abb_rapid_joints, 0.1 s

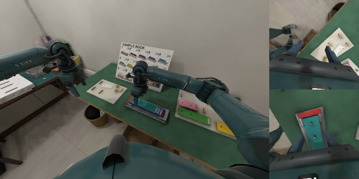R joints 69 27 -72 95 -108 99 11, 467 -96 945, 0 0 -100, 80 -60 0, 69. L joints 94 43 -91 88 -87 92 -53, 515 224 1031, 0 0 -100, 99 -14 0, 80. Torso joints 434. Base. Camera 111 -13 1366, 72 -11 -68, -16 -99 0
T_ROB_R: MoveAbsJ [68.9,27.2,-72.1,95.2,-108.1,99.0,10.7], vmax, fine, tool0;
T_ROB_R: g_MoveTo 68.9;
T_ROB_L: MoveAbsJ [94.2,42.7,-90.5,88.2,-86.9,92.1,-52.6], vmax, fine, tool0;
T_ROB_L: g_MoveTo 80.2;
Set_torso [433.5];
Set_base [0.0,0.0,0.0];

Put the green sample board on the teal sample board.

T_ROB_R: MoveAbsJ [70.1,31.0,-70.3,99.4,-105.5,101.3,11.1], vmax, fine, tool0;
T_ROB_R: g_MoveTo 64.8;
T_ROB_L: MoveAbsJ [94.2,42.7,-90.5,88.3,-86.9,92.2,-52.5], vmax, fine, tool0;
Set_base [0.0,0.2,0.0];
